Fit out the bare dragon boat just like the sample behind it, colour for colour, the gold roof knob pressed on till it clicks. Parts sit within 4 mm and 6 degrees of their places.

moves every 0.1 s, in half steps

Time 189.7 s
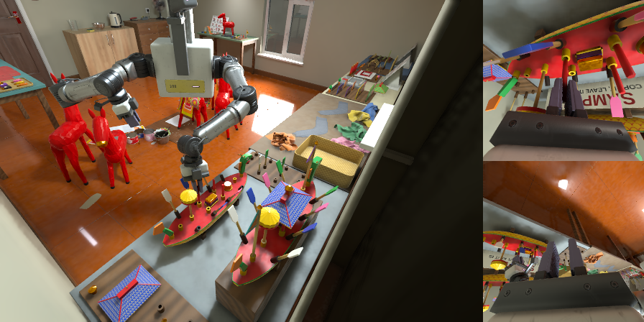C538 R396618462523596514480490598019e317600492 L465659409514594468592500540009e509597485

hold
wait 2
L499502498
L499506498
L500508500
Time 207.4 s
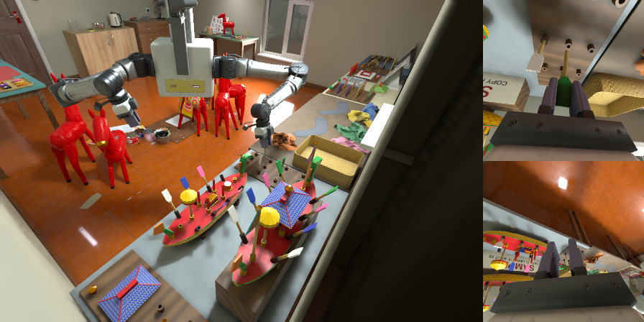C538 R396618462523596514480490598019e316600492 L539661493525595481559500581023e579591559

L440444462510500514500e485468438
L455464430510500514500
L473484408510500514500
L481492399509500514500
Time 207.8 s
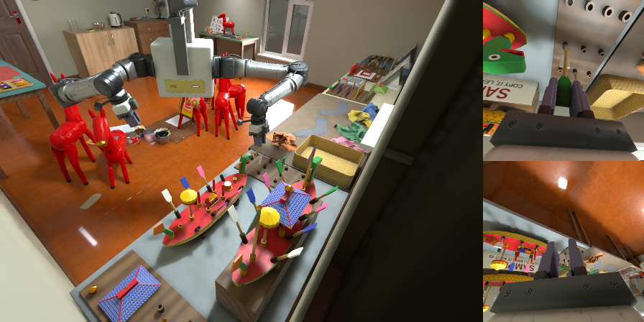C538 R396618462523596514480490598019e317600492 L529651479515598490559500581023e574586544

L485494398508500512500
L487496397508500512500
L487496397509500514500e452490419
L487494397509500514500
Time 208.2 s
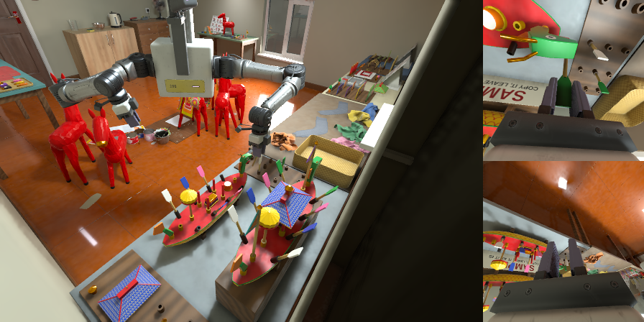C538 R396618462523596514480490598019e317600492 L526650460506600496559500581023e566584526

L487492397508500512500
L485494398508500512500
L486496402508500512500
L489496409507500510500
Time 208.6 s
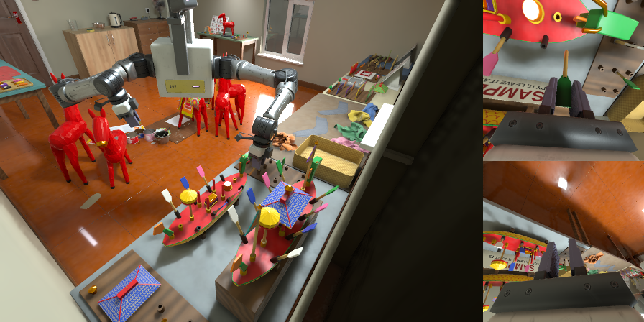C538 R396618462523596514480490598019e317600492 L523648436495600504559500581023e553586510

L490502426507500508500
L485518452506500506500
L485530478504500505500
L489530497e488508489
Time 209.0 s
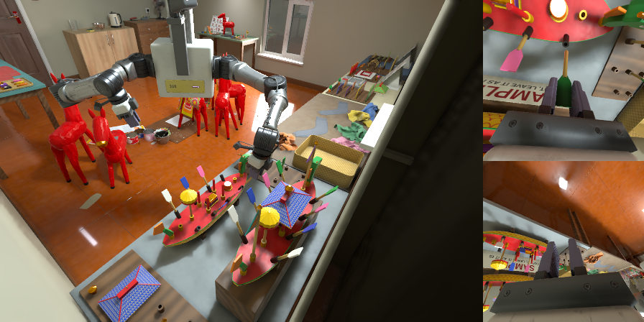C538 R396618462523596514480490598019e317600492 L520651424489599508559500581023e541591500

L493522504e497502499
L495510504500500500500
L499506503
L499504503
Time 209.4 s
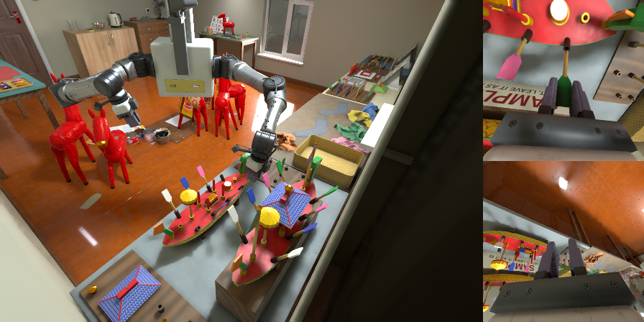C538 R396618462523596514480490598019e317600492 L519654425488599508559500581023e541591499

hold
hold
hold
L500502500
hold
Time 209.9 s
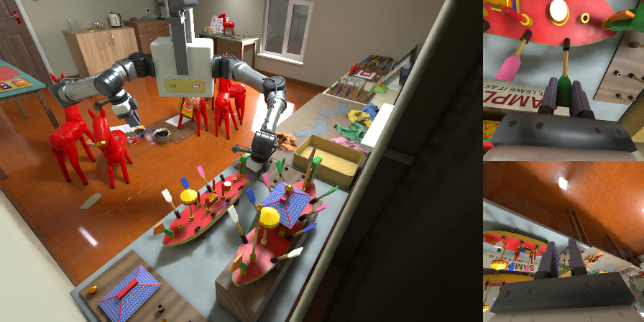C538 R396618462523596514480490598019e317600492 L519655425489599508559500581023e541591500

L499506503501500502500
L497508503
L495508504
L495508504
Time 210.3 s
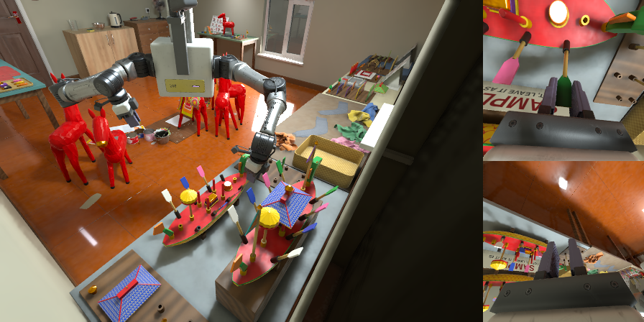C538 R396618462523596514480490598019e317600492 L518656426488599508559501581023e541592500

L497508503
L497508503
L497508503
L497510503
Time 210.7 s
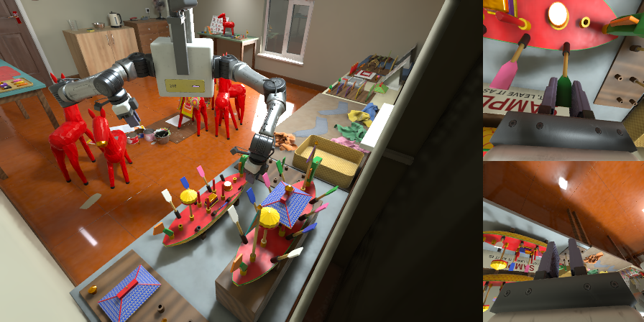C538 R396618462523596514480490598019e317600492 L517658426488599508559501581023e541593500

L497510503
L497510503502500499500
L499510503
L499510503503500501500
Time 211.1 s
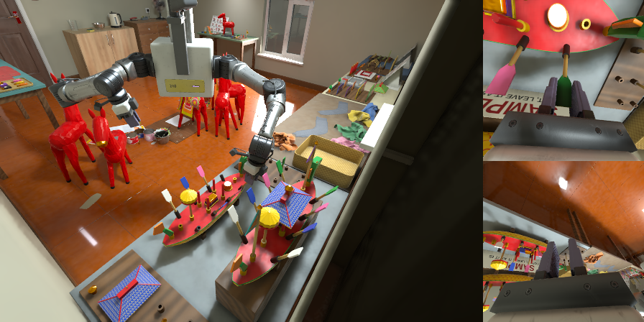C538 R396618462523596514480490598019e317600492 L516660427487599509559500581023e541594500

L499510503503500503500
L499510503
L499508503503500501500
L500506500
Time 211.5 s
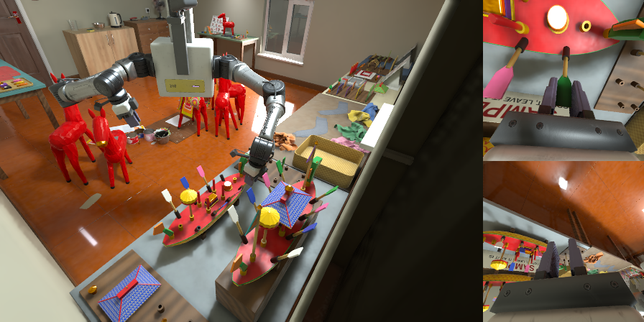C538 R396618462523596514480490598019e317600492 L516661427485598511558500581023e541595500

hold
hold
L501504502499500498518
hold
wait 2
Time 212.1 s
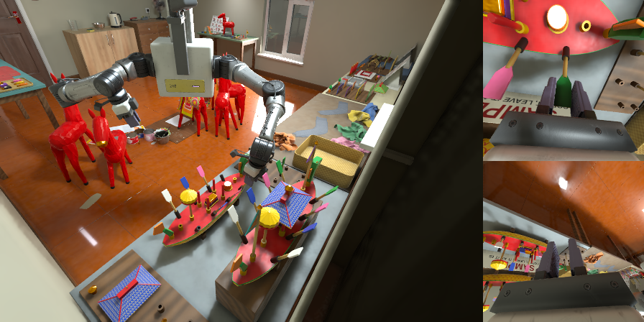C538 R396618462523596514480490598019e317600492 L516662427485598511559500581031e540596499

hold
hold
L499496498
L501488497
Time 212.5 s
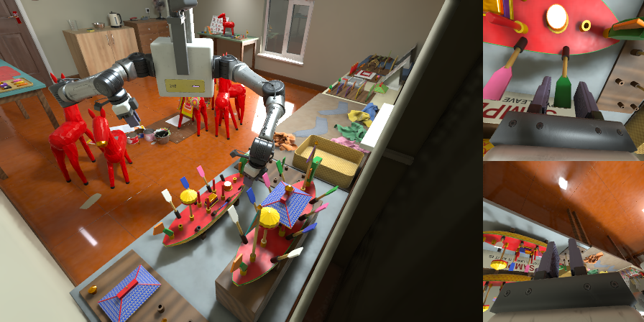C538 R396618462523596514480490598019e317600492 L516662427485598511559500581041e540596499

L503474497
L507458496
L509448495
L521450508
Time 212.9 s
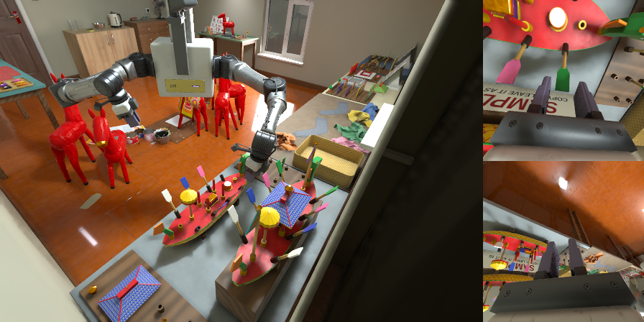C538 R396618462523596514480490598019e317600492 L518653426485598511559500581041e541592500

Re500502500 L535458527e538470528
L551482551
L563506568500502500500
L569522579
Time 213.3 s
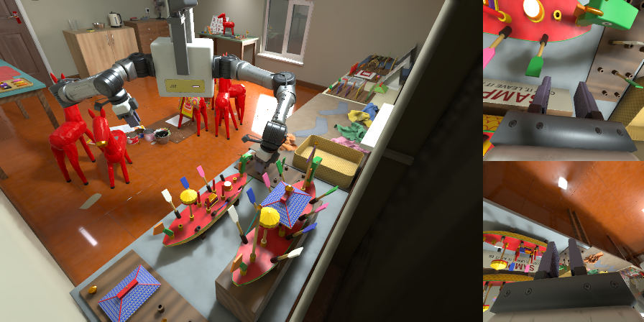C538 R396618462523596514480490598019e317600492 L529650438486598510559500581041e552588509

L569524581
L569524581
L569522579e556502579
L569524579e551502576
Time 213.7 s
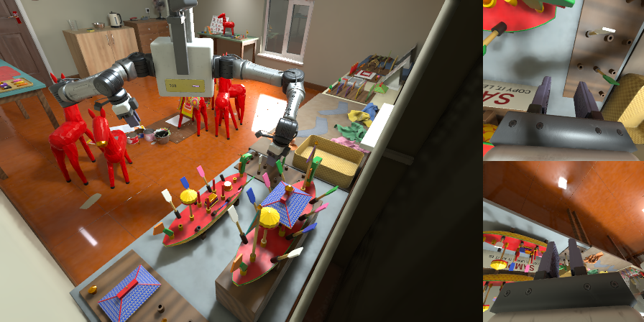C538 R396618462523596514480490598019e317600492 L542654453486598510559500581041e566590526

L569524579e545504578
L569524581e541508584
L569522579e536506581
L555534569e525508566
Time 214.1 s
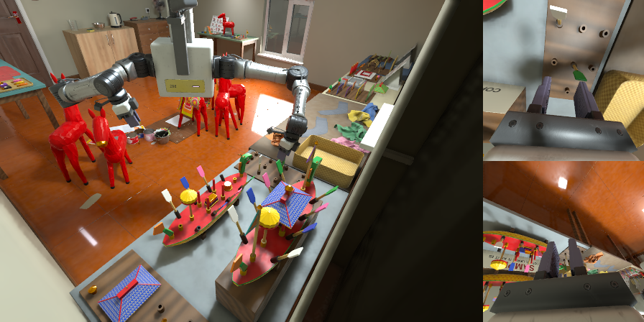C538 R396618462523596514480490598019e317600492 L558660472486598510559500581041e574591543

L537544553
L518550532
L502548514
L495540506
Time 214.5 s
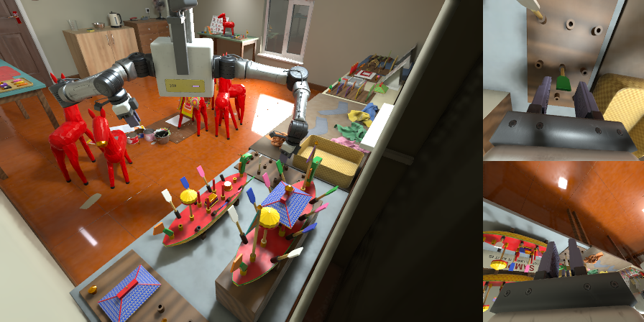C538 R396618462523596514480490598019e317600492 L561670479486598511559500580041e576593549

L497530503
L496524501
L496518501
L498510501
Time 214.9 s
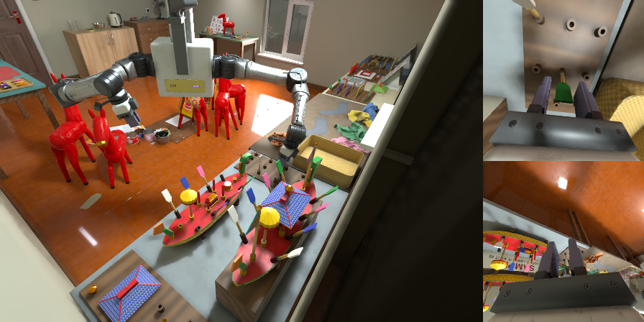C538 R396618462523596514480490598019e317600492 L560675479486598511559500581041e576595548

L500504500
hold
hold
L500500500500500500460
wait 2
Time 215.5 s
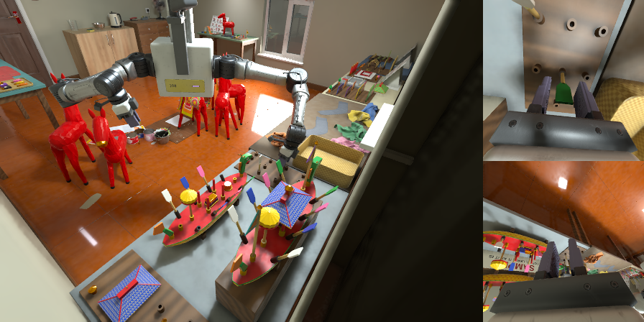C538 R396618462523596514480490598019e317600492 L560675479486598511559500581041e576595548

hold
hold
hold
hold
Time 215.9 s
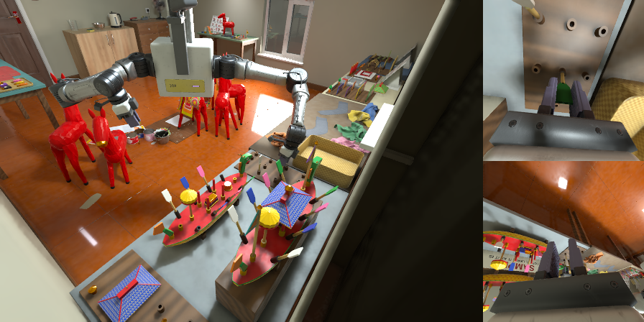C538 R396618462523596514480490598019e317600492 L560675479486598511559500581023e576595548

hold
L500498500
L500490500
L500478500
L500464500
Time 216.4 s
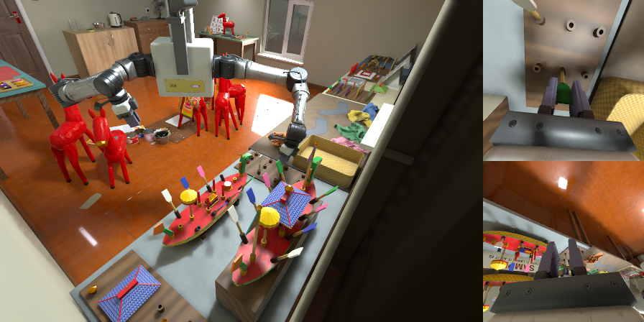C538 R396618462523596514480490598019e317600492 L560672479486598511559500581023e576595548

L500454500
L486446509497500497500
L468442518496500493500
L443454532495500491500
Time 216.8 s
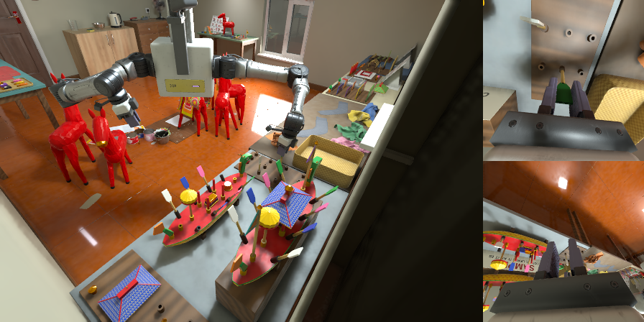C538 R396618462523596514480490598019e317600492 L556661482489599508559500581023e577592554

L421472543493500492500
L409480551493500490500
L405482552493500490500
Re498500501 L407482552493500492500e501492504
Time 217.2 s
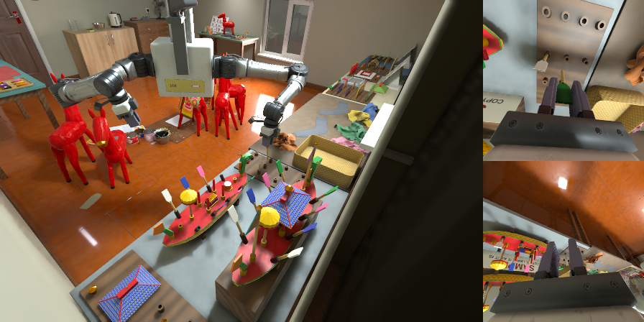C538 R396618462523596514480490598019e317600492 L536656492497600502559500581023e579591559

L407482550493500492500
L403480538493500492500
L399482525493500492500
L398484496493502490500
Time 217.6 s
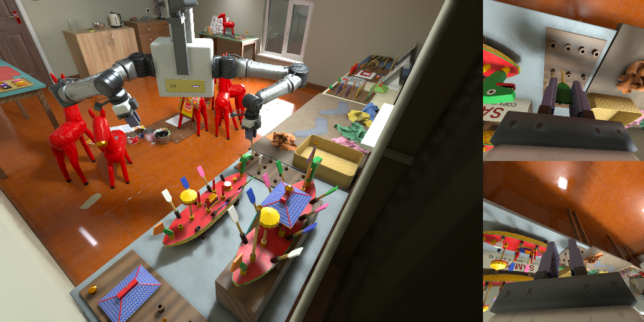C538 R396618463523596514480490598019e317600492 L516652499504600497559500581023e577590553

L401486470493502490500e454486378
L408488445493500490500e443480371
L417490429493500490500
L422492424493500492500
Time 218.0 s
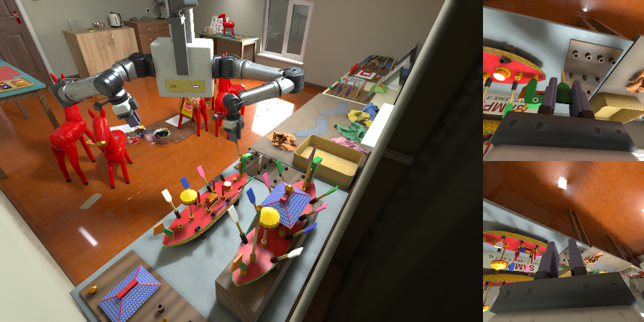C538 R396618462523596514480490598019e317600492 L497650487512599492560499580023e566587526

L421492422491500492500
L423492421491500490500
L423492421491500490500e411486415
L429492426493500490500
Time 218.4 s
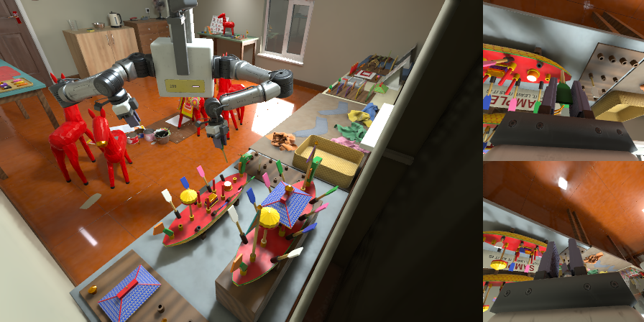C538 R396618462523596514480490598019e317600492 L481648470519597486559500581023e549585506

L438494434493500492500
L459508448494500494500
L481524460494502495500
L499528475497502497500
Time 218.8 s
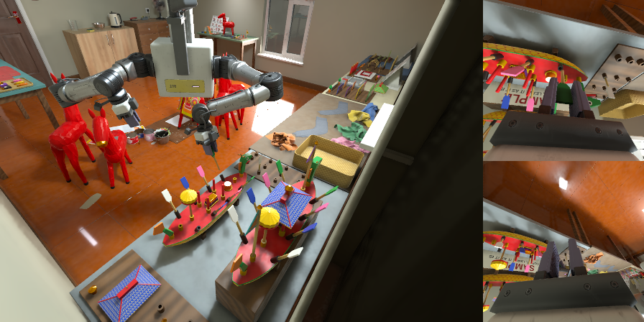C538 R396618462523596514480490598019e317600492 L473651459524596483560500580023e536585497

L507522487
L508516493
L506510498
L502504499
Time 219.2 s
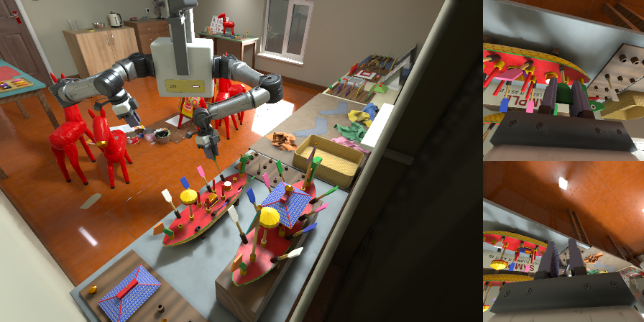C538 R396618462523596514480490598019e317600492 L474654458524595482560500580023e536588496

L502502499
hold
hold
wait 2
L499502498497498499500
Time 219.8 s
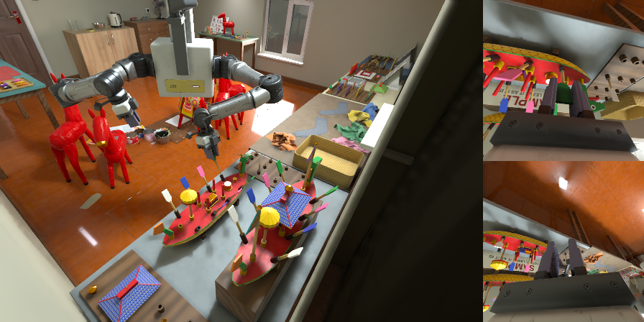C538 R396618462523596514480490598019e317600492 L475654458524595482560500580023e536588496

L501504497
L501508497
L503510497
L503510497
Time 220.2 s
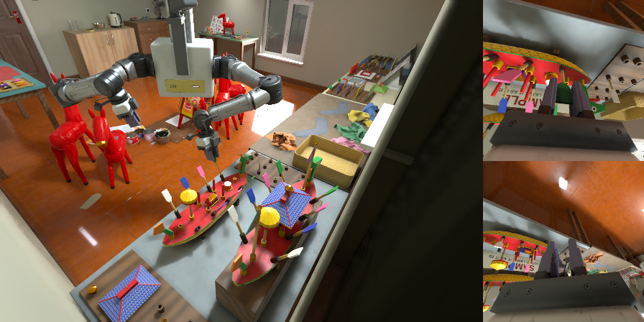C538 R396618462523596514480490598019e317600492 L475656457525595482559500581023e536589496

L505510496
L505510496
L505510496
L503510497
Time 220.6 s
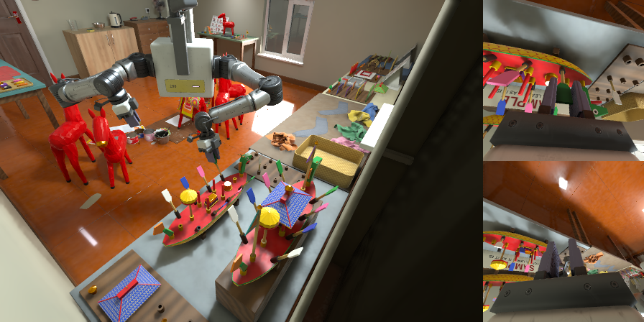C538 R396618462523596514480490598019e317600492 L476658456525595482559500581023e536590496

L504510499
L504510499497500499500
L504512499497500497500
L501512497497500497500
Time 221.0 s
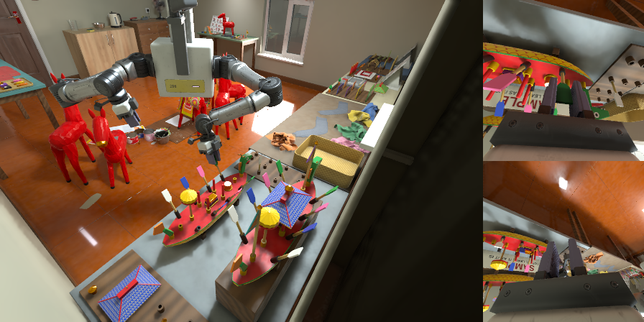C538 R396618462523596514480490598019e317600492 L477660456526595480559501581023e536591496

L501510497497500497500e494496495
hold
hold
hold
hold
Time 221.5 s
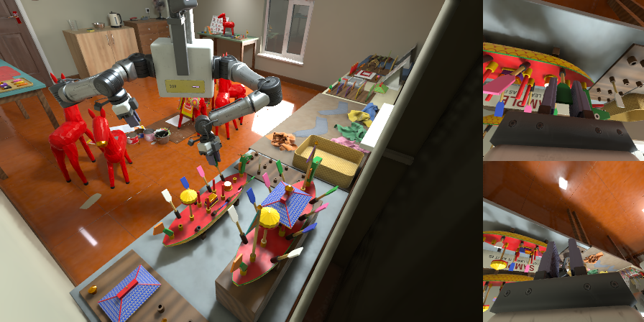C538 R396618462523596514480490598019e317600492 L477661456527594479559501581023e535591496

L500500500500500500518
hold
hold
hold
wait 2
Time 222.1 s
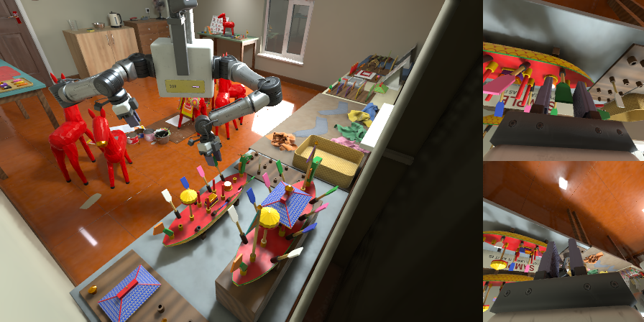C538 R396618462523596514480490598019e317600492 L477661456527594479559501581041e535591496

hold
hold
L498496501
L497486503
L492472507
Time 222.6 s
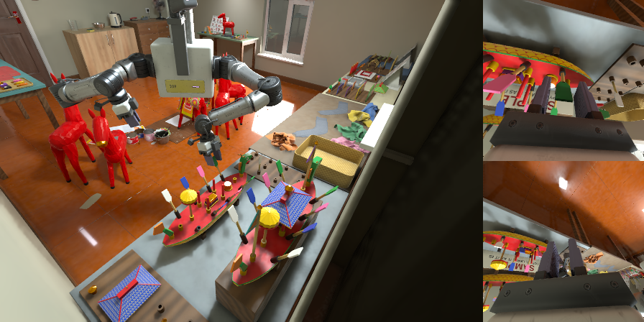C538 R396618462523596514480490598019e317600492 L476660456527594479559501581041e535590496

L488456510
L491448513
L508446520
L534454529
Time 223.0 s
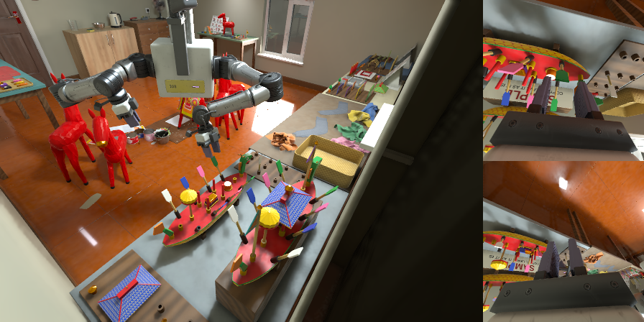C538 R395618462523596514480490598019e317600492 L475650459527594479559501581041e537585497

L566472536e560476544
L588488540
L597496541
L597500541
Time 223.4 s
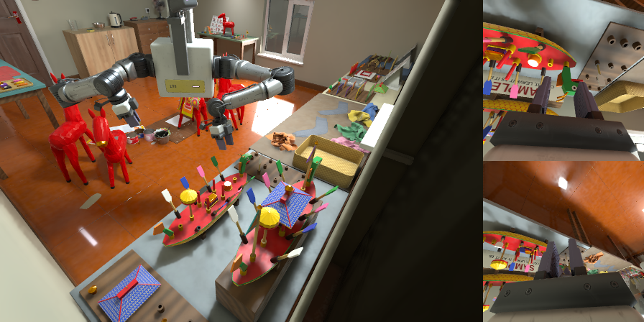C538 R396618462523596514480490598019e317600492 L492646467527594479559501581041e552582509

L596506539501500497500
L596514539e565506582
L592528539
L585540537
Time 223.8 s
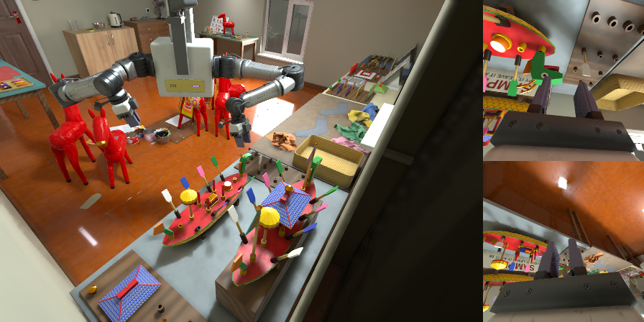C538 R396618462523596514480490598019e316600492 L512649476527594479559501581041e566584527

L578556535
L572564528
L558570518
L544566505
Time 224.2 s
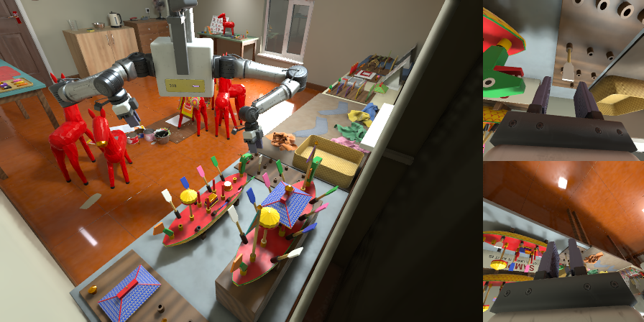C538 R396618463523596514480490598019e316600492 L527662482528594480559500581041e573591541

L526556496
L517544493e498508494
L510534493
L506524494
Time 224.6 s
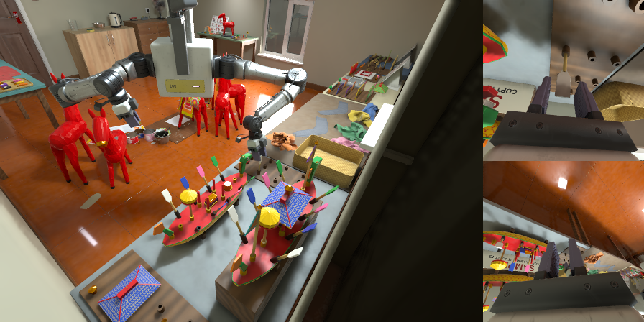C538 R396618462523596514480490598019e317600492 L532672481528594479559500581041e573593541

L505520496
L503514497
L501508497
hold
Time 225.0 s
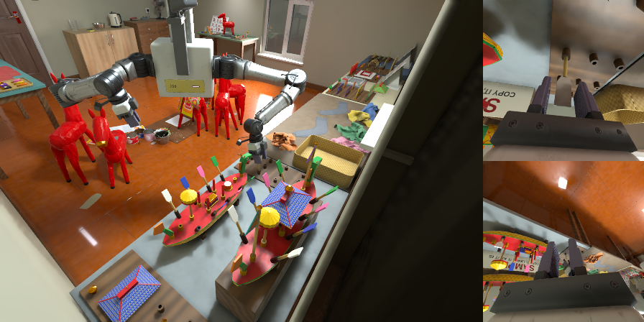C538 R396618462523596514480490598019e317600492 L532675480528594479559500581041e573595540

hold
L500498500500500500460
hold
hold
hold
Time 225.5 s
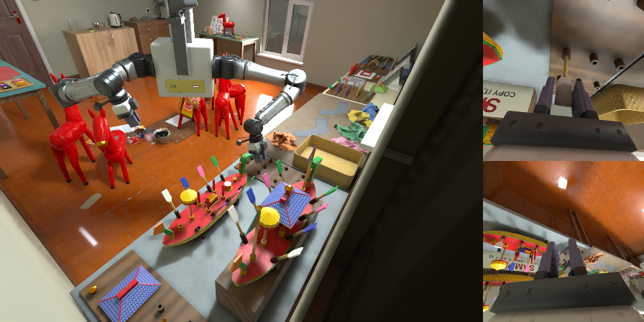C538 R396618462523596514480490598019e317600492 L532675480528594479559500581026e573595540

hold
hold
hold
L500492500
L500480500
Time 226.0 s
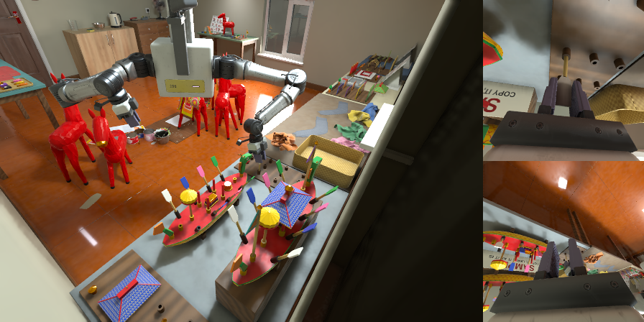C538 R396618462523596514480490598019e317600492 L532675480528594479559500581023e573594540

L500466500
L500456500
L497444490503498503500
L493434477504496507500
